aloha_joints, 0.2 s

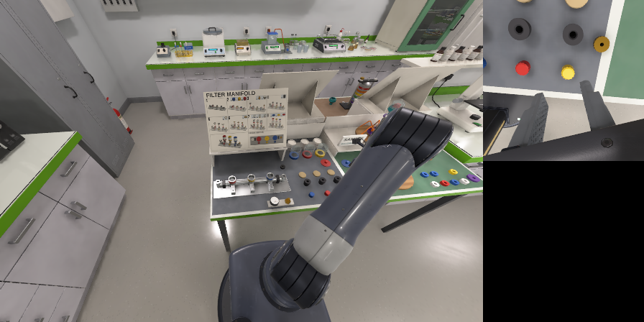R joints 50 49 67 0 63 -73, 407 -419 141, 0 0 -100, 38 -92 0, 39. Torso joints 528. Base. Head -6 49. Camera 19 144 751, 65 -7 -75, -11 -99 0
[0.879, 0.863, 1.174, -0.003, 1.108, -1.270, 0.36, 0.528, 0.000, 0.000, 0.000, -0.106, 0.855]

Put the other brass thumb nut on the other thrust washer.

[0.887, 0.972, 1.028, -0.003, 1.140, -1.444, 0.36, 0.528, 0.000, 0.000, 0.000, -0.106, 0.855]
